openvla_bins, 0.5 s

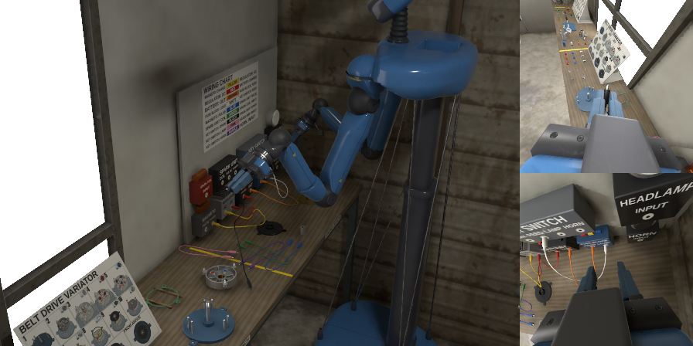R 149 -149 2826, -58 72 37, 33 -21 92, 40. L -82 46 1911, -67 70 -25, -62 -33 72, 11. Base. Camera 1256, 1 -91 -41

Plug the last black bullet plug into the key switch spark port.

130 130 109 92 156 152 108 104 62 117 108 147 170 0 128 128 128
